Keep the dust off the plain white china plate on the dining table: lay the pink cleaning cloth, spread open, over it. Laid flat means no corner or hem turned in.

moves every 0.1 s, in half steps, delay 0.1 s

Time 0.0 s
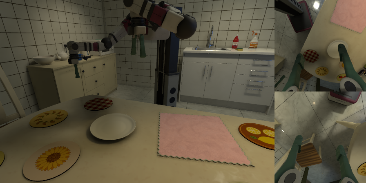C522 R385576518500600500541500409100e443518539 L503528430500600500541500409100e549498402

hold
R500504500 L500504500
R500516500e500516500 L500516500e500516500
R500530500e500534500 L500530500e500530500
R500542500e500542500 L500542500e500542500
R498552500e500540498 L500552500e501550502
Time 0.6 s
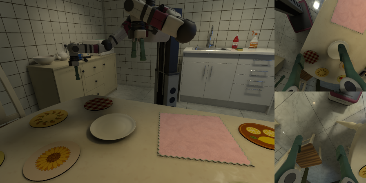C522 R385581518500600500541500409100e443522539 L503533430500600500541500409100e549501402

R500550500e500542498 L500550500e501548502
R502544500e500542500 L500544500e500544500
R500540500e500540500 L500538500e500540500
R500540500e500540500 L502538500e500538500
R500538500e500542500 L500538500e500538500
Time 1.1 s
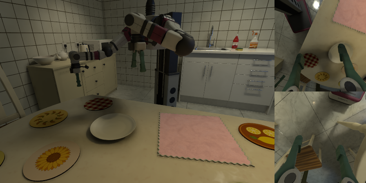C522 R385594517500600500541500409100e443533538 L503546430500600500541500409100e549514403

R500540500e500542500 L500540500e500540500
R500538500e500542500 L500538500e498540500
R500528500e500542502 L500530500e497532497
R500514502e500528502 L500514500e497516497
hold
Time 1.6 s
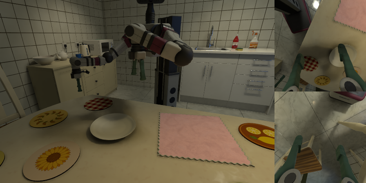C522 R385603517500600500541500409100e443545539 L503556430500600500541500409100e549525402

hold
hold
hold
L502504484500490500500
L505506464500478500495
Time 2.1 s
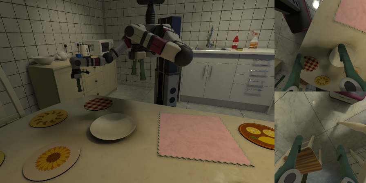C522 R385603518500600500541500409100e443546539 L503556430500600500542500409100e549525402

L510510445500466500500
L514512429500456500486
L517514418500450502500
L516514413498448501476
L515514415498448500500
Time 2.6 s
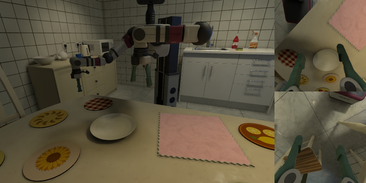C522 R385603517500600500541500409100e443546539 L507559411500600500573500432090e564504403

L515516415500446500480
L518518414500446502500
L522518415498448501488
L526518416498448500500
L525520418498446500488
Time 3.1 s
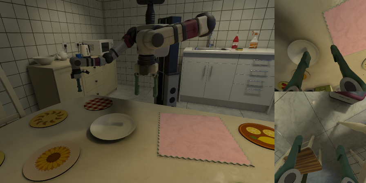C522 R385604518500600500541500409100e443546539 L512564388500600500597500476058e567496405

L527522418498446500500
L529522419498448500500
L530522421498448500500
L534522422498446500500
L535524426498448500500
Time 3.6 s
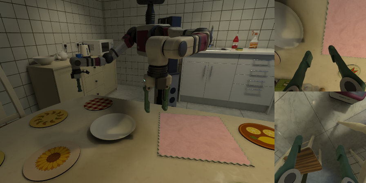C522 R385603518500600500541500409100e443546539 L520569365500600500597500526050e566509404

L533524434500452500500
L527520449500462498500
L521514466499474498500
L510508484498486500500
L501502496
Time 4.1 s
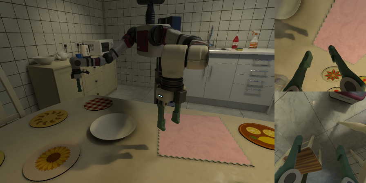C522 R385604517500600500541500409100e443546539 L528574350500600501581500558050e558516402

hold
hold
hold
hold
L501518502
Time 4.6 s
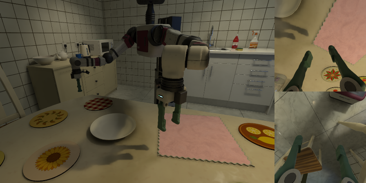C522 R385604518500600500541500409100e443546539 L528574350500600500581500559050e558516402

L503538503
L503556503
L504570501
L504576501
L501570502
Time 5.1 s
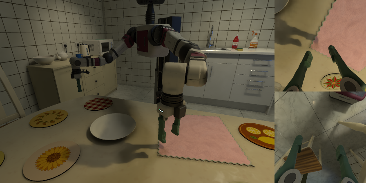C522 R385603518500600500541500409100e443546539 L529588351500600501581500559050e556523403

L500554502
L500538500
L500524498
L500518500
hold
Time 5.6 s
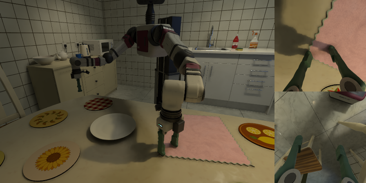C522 R385603518500600500541500409100e443546539 L529599351500600500581500559050e551530404

L502514500
hold
R501500496
L500514500500500500490
L500512500500500500490
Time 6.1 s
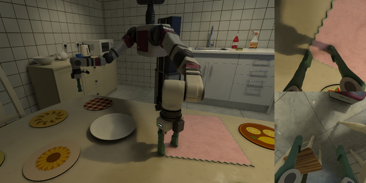C522 R385604518500600500541500409100e443546539 L529599351500600500581500559050e551530404

L499510498502500500490
L497510497
L497510497
L497510497500500500490
L499510498500500500490
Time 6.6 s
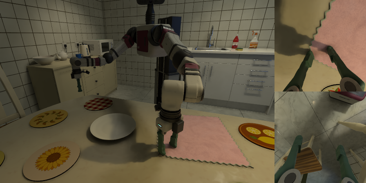C522 R385604518500600500541500409100e443546539 L529599351500600500581500559041e550530404

L497510497500500500490
L497510497500500500490
L497510497500500500490
L497510497500500500490
L499510498502498500490
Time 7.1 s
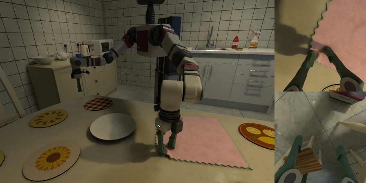C522 R385604518500600500541500409100e443546539 L528599350500600499581500559028e549530404

L500510500502498500490
L500508500500500500490
L500508500500500500492
L500508500500500500494
L500506500
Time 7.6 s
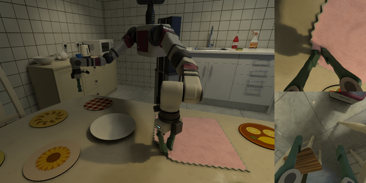C522 R385604518500600500541500409100e443546539 L528600350500600500581500559006e549530403

L500506500
L499506498
hold
L500506500500500500490
hold
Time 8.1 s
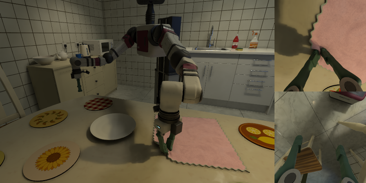C522 R385604518500600500541500409100e443546539 L527600350500600500581500559004e548530403

hold
L497486497
L493464494
L489442493
L489428493
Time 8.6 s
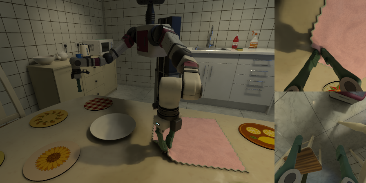C522 R385604517500600500541500409100e443546539 L526595349500600499581500559004e549528403

L489434493
L491450496
L495474497
hold
hold
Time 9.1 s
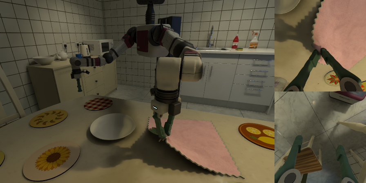C522 R385604518500600500541500409100e443546539 L524582347500600500581500559004e550521401

hold
hold
hold
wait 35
L484498504500508500500
L468498511500516500500
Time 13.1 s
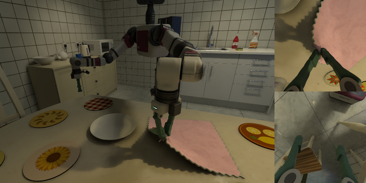C522 R385604517500600500541500409100e443546539 L524582347500600500581500558004e550521401

L450500518500522498500
L437500527500530500500
L430500534500534500500
L428500539502536500500
L428500541500536506500
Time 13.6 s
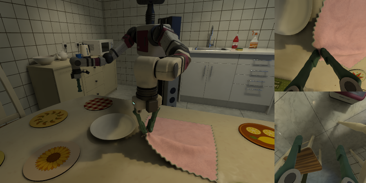C522 R385604518500600500541500409100e443546539 L508582354500600499594500535004e545524401

L429498544499534512500
L432498547498534516500
L431500551498534518500
L428500554499532518500
L426500557501532519500
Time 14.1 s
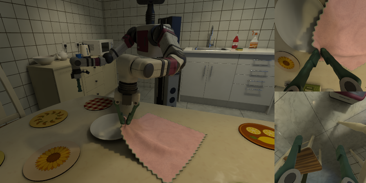C522 R386604517500600500541500409100e443546539 L488582367488599499599512503004e543530403

L421500558503530519500
L421498560503528519500
L421498560505526520500
L419500558505522520500
L418506555505518520500
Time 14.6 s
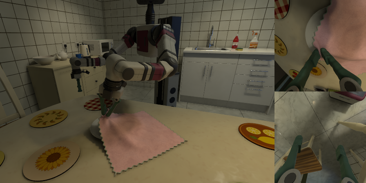C522 R385604517500600500541500409100e443546539 L466582383471595507593530478003e536537406

L421514550506514518500
L432526539505510514500
L449534528502506509500
L466530518
L479522509
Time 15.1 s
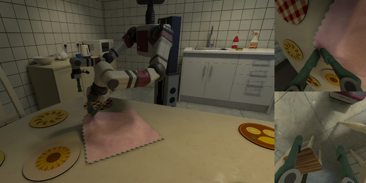C522 R385604518500600500541500409100e443546539 L448588395461591514586541470003e524544412

L490512506500500502500
L498504501
hold
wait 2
L500498500500500500540
L500496500500500500540
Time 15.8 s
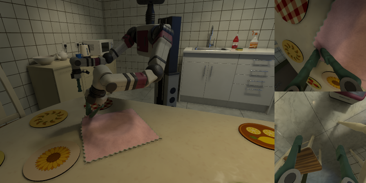C522 R385604517500600500541500409100e443546539 L446590395460591514585542470003e521546414

L500496500500500500540
L500496500500500500540
L502496500500500500540
L502494500500500500540
L500480500500500500533
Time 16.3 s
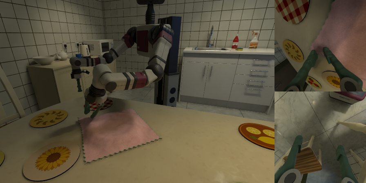C522 R385604517500600500541500409100e443546539 L446589395460591514585542470023e521546414

L500462500500500500539
L500440500
L500420500500500500540
L500412500500502500537
L500416500500502500532
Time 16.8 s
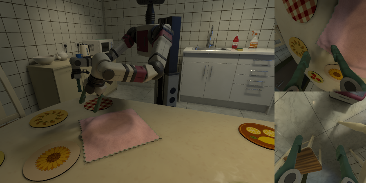C522 R385604518500600500541500409100e443546539 L446576395460591514585542470067e521541410

L500432502
L500454502
L500476500
hold
L500500500
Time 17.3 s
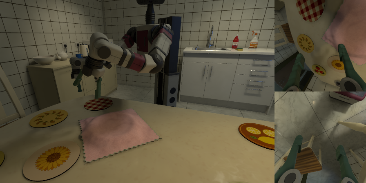C522 R385604518500600500541500409100e443546539 L446561395460591514585542469099e520533407

hold
hold
hold
hold
hold
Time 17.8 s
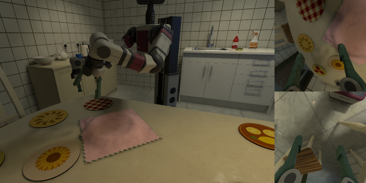C522 R385604517500600500541500409100e443546539 L446561395460591514585542469099e520533407

hold
hold
hold
hold
hold
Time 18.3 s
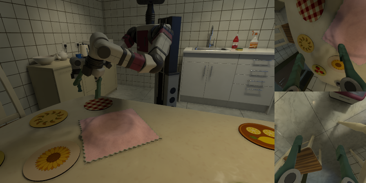C522 R385604517500600500541500409100e443546539 L446561395460591514585542469099e520533407

done
